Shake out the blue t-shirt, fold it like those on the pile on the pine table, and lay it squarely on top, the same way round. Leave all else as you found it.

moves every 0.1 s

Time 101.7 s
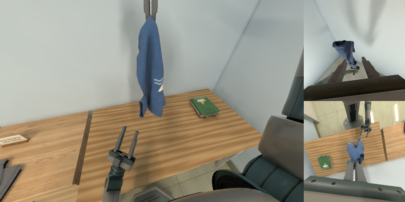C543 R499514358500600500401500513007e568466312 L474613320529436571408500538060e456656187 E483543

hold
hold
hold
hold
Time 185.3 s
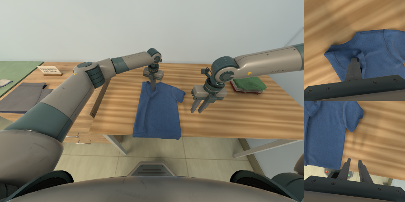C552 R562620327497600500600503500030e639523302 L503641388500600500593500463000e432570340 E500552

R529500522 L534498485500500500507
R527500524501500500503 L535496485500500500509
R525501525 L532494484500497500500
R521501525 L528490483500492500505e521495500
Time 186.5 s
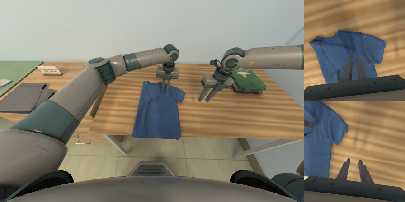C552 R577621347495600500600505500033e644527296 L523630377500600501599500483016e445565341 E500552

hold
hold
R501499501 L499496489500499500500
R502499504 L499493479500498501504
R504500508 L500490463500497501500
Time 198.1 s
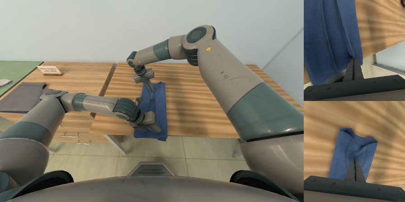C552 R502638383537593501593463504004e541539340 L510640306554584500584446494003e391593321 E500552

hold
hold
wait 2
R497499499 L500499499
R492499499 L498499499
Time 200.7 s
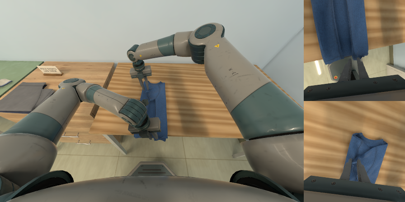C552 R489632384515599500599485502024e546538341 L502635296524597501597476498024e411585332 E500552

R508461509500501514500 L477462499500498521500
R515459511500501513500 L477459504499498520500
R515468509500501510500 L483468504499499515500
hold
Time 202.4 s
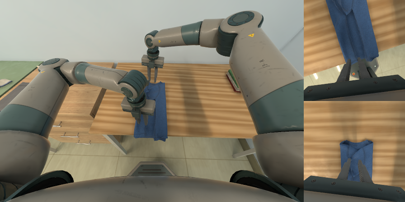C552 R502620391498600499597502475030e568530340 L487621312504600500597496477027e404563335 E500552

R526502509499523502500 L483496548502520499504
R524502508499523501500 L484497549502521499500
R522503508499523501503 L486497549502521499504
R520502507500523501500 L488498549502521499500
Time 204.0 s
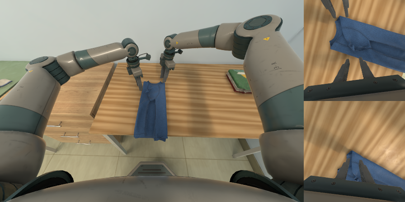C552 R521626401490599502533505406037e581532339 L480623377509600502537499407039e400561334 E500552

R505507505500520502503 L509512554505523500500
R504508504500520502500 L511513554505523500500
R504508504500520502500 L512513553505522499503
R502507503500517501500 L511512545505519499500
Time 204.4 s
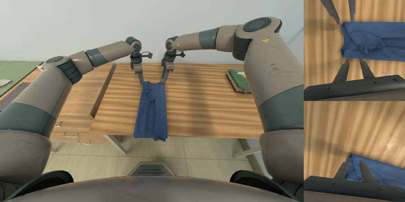C552 R522629403488599504507505400042e582534339 L483628397511599504509503400042e412562338 E500552

R501505502500513501500 L509509535504514499500
L506505520503509500500
R500501499500504500500
hold
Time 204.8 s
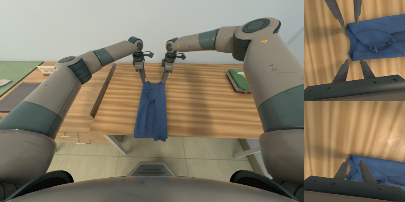C552 R522631404488599505495505400042e582534339 L485631406512599505496505400042e419563339 E500552

R500499499 L500499500
hold
hold
R500502500499500500500 L500502499499500500500
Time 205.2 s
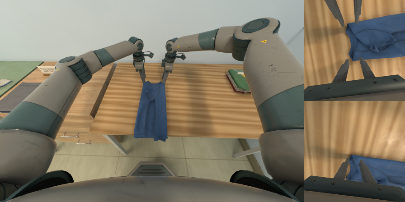C552 R522631404488599505495505400042e582534339 L485631407512599505495506400042e419563339 E500552

R499506500497500500500 L501506500497500500500
R499511502495499500500 L501512501495500500500
R499515504493499500503 L502516503494500501500
R499518505492499499500 L501518504493500501500
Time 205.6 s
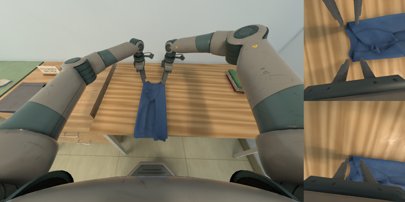C552 R522635405488599499496499400045e579538340 L485635408512599500495500400042e424565340 E500552

R498518505492500499500 L501518504493500501500
R499515504494500499500 L501516502493500501500
R499511502496500500500 L501512501495500501500
R500506500498500500500
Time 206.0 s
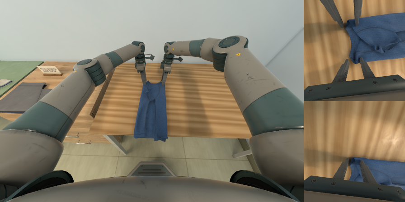C552 R522640407489599492496491400045e571547341 L486640409511599492495492400042e434567340 E500552

R500502499
hold
hold
hold
hold
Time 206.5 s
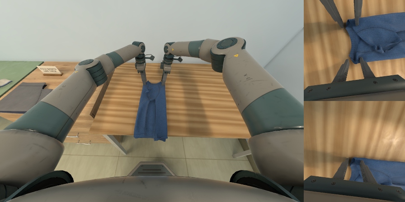C552 R522641407489599491495491401045e570548342 L486641409510599492495492400042e435567341 E500552

L500499498
hold
R499499499
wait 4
R500499498 L500500498
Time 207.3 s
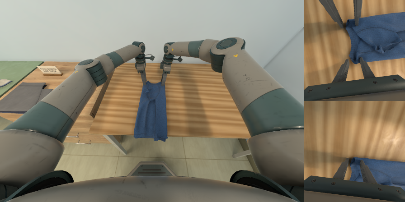C552 R522641407489599491495491401045e570548342 L486641409510599492496492400042e435567341 E500552

R500501498 L500501498
R500502498 L500502498
R500503498 L500502498
L500503498
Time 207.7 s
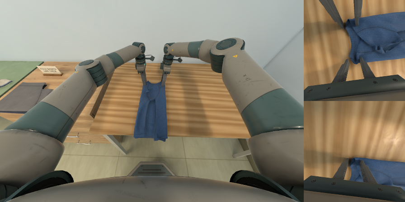C552 R522642407489599491495491401045e570548342 L486642409510599492496492400042e435568341 E500552

R499502498500500500493 L500503498500500500496
L500503497
R499500496500500500487 L500502496500500500493
R500499495 L500502495
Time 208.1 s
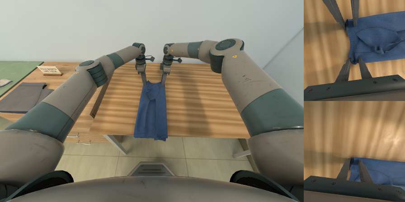C552 R521642407489599491495491401032e570549342 L486642409510599492495492400031e435568341 E500552

R500500495500500500490 L500501495500500500490
R500501495500500500490 L500501494500500500490
R500501495500500500495 L499502495500500500496
R500501495 L499502494
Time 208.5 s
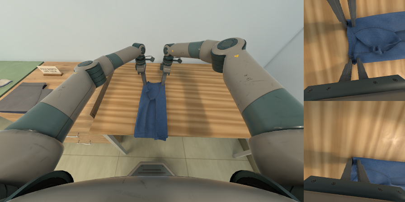C552 R521642406489599491495491401018e571548342 L486642408511599492495492400018e434568341 E500552

R500502495500500500492 L499502495500500500492
R500501495 L500502494
R500502495500500499496 L499502495500500500495
R500502494 L499502494
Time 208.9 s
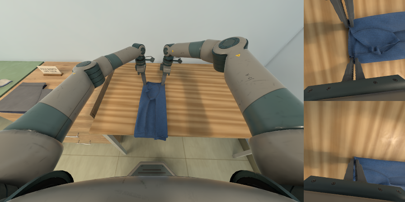C552 R521642405489599491495491401007e572547342 L486642406511599492495492400007e432569341 E500552

R500502494 L499502494
R500502494500500500500 L499502494
R500502494 L500502494
hold
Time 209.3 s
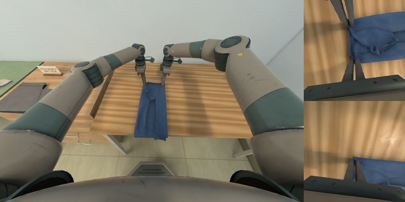C552 R521642403490599492495491401007e573547342 L486642405511599492495492400007e430569340 E500552

hold
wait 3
R500501497 L499500498
R500495497 L499495497
R500488495 L499487495
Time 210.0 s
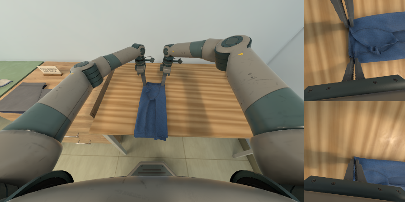C552 R521641403490599491495491401007e573546341 L486642405511599492495492400006e430569340 E500552

R500478492 L500477492
R500470488 L499468488
R500466484501500500500 L499465484501500500500
R499466480503500500500 L499465480503500500500
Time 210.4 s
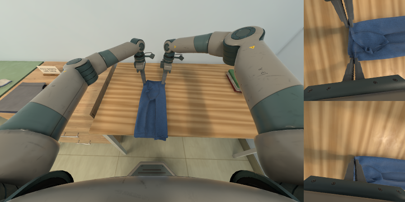C552 R521632399490599492495492400006e577539340 L485632401511599493495493400006e425566340 E500552

R499468475504500500500 L499468475504500500500
R498471471505500500500 L499471471505500500500
R498474468506500500500 L498475468506500500500e468489494
R498478466507500500500 L497479466507501500500e470491494
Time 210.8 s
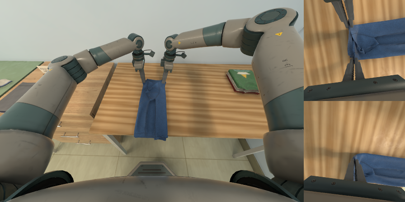C552 R520623390490599499495498400006e585528337 L485623392510599499496500400006e414562338 E500552

R498482466508500500500e518469487 L497483465508500500500
R497485465509500500500e515468486 L496486465509500500500
R495488464510500500500 L495488464509500500500
R495490463510500500500 L494490464509500500500
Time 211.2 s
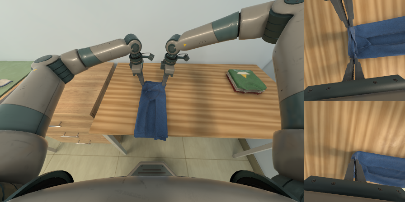C552 R519619380490599510495509401006e591517332 L484619381510599510495511401006e403560335 E500552

R495493468508500500500 L495493468508501500500
R496495475506500501500 L496495475506500500500
R498498485 L498498484
R499499492 L499499492501500500500
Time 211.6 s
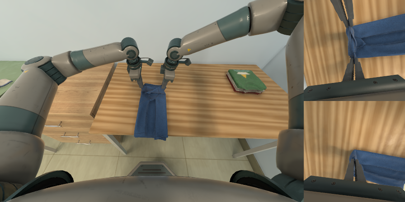C552 R518617372489598517495516401006e593510329 L483617374510598517495518402006e397560333 E500552

L500500497
hold
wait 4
L499499499
hold
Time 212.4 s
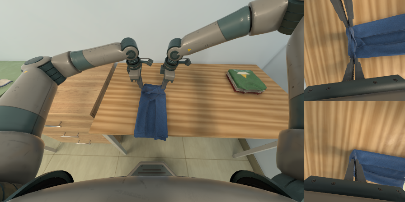C552 R518617372489598516495516401006e593510329 L483617373510598517495517402006e397560333 E500552

hold
B497500500
B487500500
L500498498 B473501500
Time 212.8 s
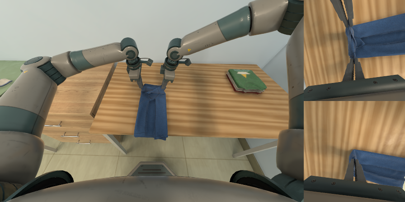C552 R518618371489598516495515401006e593510328 L482618373510598516495517402006e396560331 E500552

L500496496501500500500 B459501500
B448501499
B439501499
R501500499501500500500 B435502499
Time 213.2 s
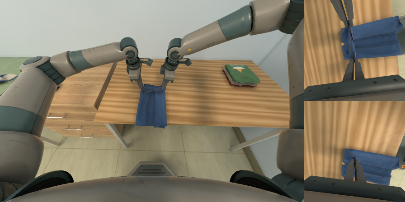C552 R518617371489598516495516401006e593509328 L482617373510598517495518402006e396560332 E500552

L500501500 B435502500
B439501500
B446501500
B456501499
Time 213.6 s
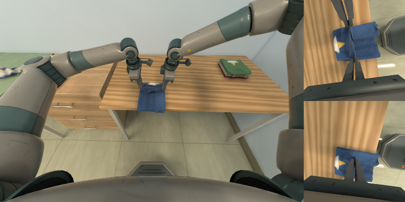C552 R518617372489598517495517402006e593510330 L482617374510598517495518402006e396560333 E500552

B468501499
B483500500
R500500501
hold
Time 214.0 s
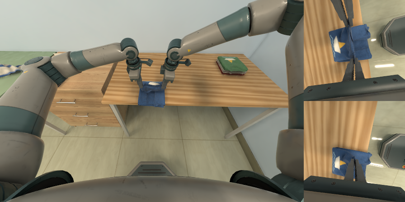C552 R518617373489598517495517402006e593510330 L482617375510598517495518402006e396560334 E500552

hold
hold
hold
hold
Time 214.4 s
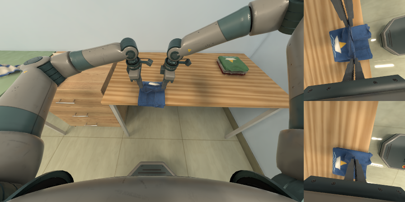C552 R518617372489598517495517401006e593510329 L482617373510598517495518402006e396560332 E500552

hold
hold
hold
hold
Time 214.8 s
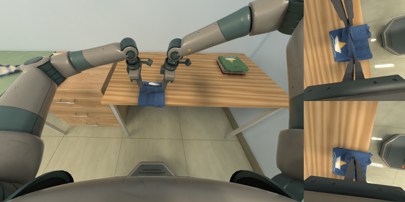C552 R518617372489598517495516401006e593510329 L482617373510598517495518402006e396560332 E500552

R500499498 L500499498
R500501495502500500500e502504501 L500501495502500500500
R500505490505500500500e505506501 L499504491505500499500
R499509484508500501500e509511501 L499509485508500499500
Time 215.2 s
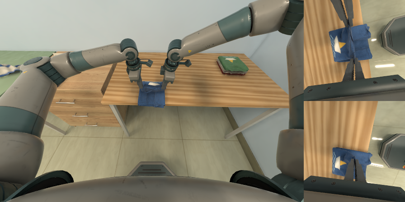C552 R518618371489598519495518402006e594510329 L482618372510598519495519402006e395560332 E500552

R498512478511499501500e513517502 L499512480511500499500
R498514476513499502500e515523503 L499514477513501499500
R498515476514499502500e511524505 L499515477513501498500
R498515478514499502500 L499515479513501498500
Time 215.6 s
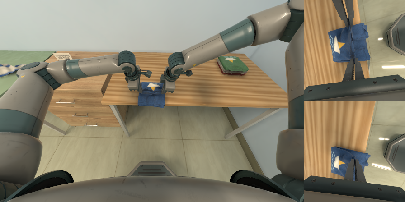C552 R518622364488594531496531405006e598516329 L482622366512594532495532406006e391564329 E500552

R498516479513500502500 L499516480513500498500
R498517481513500501500 L499516482514500499500
R498517482514500501500 L500517483514500499500
R499517483515500500500 L500516484515500500500
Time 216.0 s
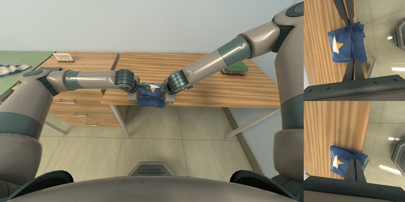C552 R517628359486589543495543410006e598524332 L481627361513589544496545411006e388571327 E500552

R499517484515500500500 L499517485515500500500
R499517485515500500500e491547511 L499517486515500500500
R499516487515500500500e495552510 L500517487514500500500
R499514489513500500500e496550507 L500514490512500500500
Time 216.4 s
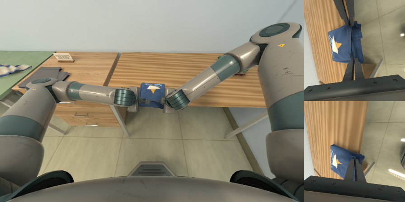C552 R517634353486579559496559420006e596538336 L481634356513579560496561421006e388580324 E500552

R499510492510500501500e494537504 L500511492510500500500
hold
R500502498503500500500
hold
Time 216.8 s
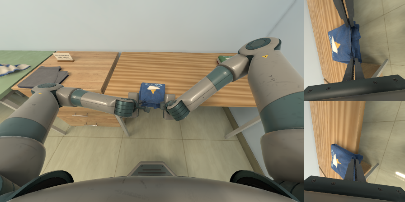C552 R516636351486574566495566425006e594546337 L481636354514574566496567426006e389584323 E500552

hold
hold
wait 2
R500500498 L501500498
R500501497500500500504 L501501497500500500504
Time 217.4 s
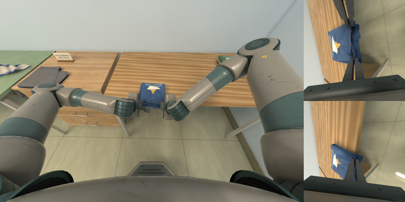C552 R517636351486574566495566425006e594546337 L481636354513574566496567426008e389584323 E500552

R500502496 L501502497
R500502497500500500505 L500502497500500500506
R500502498 L500502498
hold
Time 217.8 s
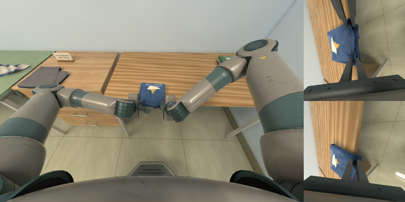C552 R517637351486574566495566425014e594547337 L481637354514574566496567426015e389585323 E500552

hold
L500500499
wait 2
B496500500
B483500500
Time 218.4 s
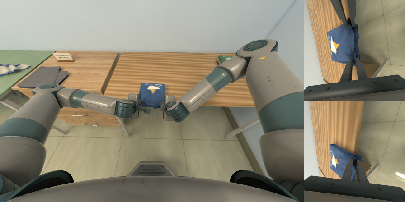C552 R517637351486574566495566425014e594548337 L481637354514574566496567426015e389585322 E500552

B467500500
B454500500
R500496494 B449500501
B453500501
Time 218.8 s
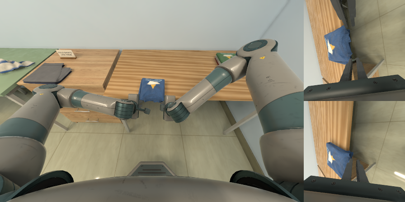C552 R517637350486574566495566425014e594548338 L481637353514573567496568426015e389585323 E500552

B466500500
B483500500
hold
hold
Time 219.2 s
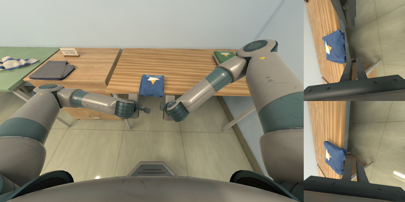C552 R517637352486574566495566425014e594548338 L481637355513574566496567426015e389585324 E500552

hold
hold
hold
hold
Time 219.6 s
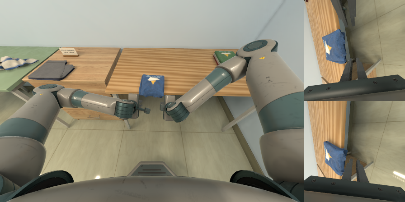C552 R517637351486574566495566425014e594548338 L481637354513574566496567426015e389585323 E500552

hold
hold
hold
hold
hold
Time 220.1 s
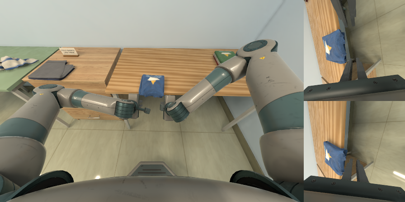C552 R517637351486574566495566425014e594548337 L481637354513574566496567426015e389585323 E500552

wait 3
Re501500499 Le500501501
R500498499 L500498499
Re502501499 Le500504503
Re503501498 Le500505504
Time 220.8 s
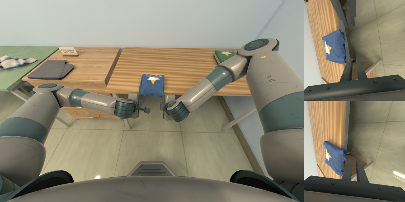C552 R517636351486574566495566425014e594546337 L481636354514574566496567426015e389584323 E500552

Re503502498 Le500507505
Re503502497 Le501507505
Re504502497 Le501508505
Re504502496 Le501509506
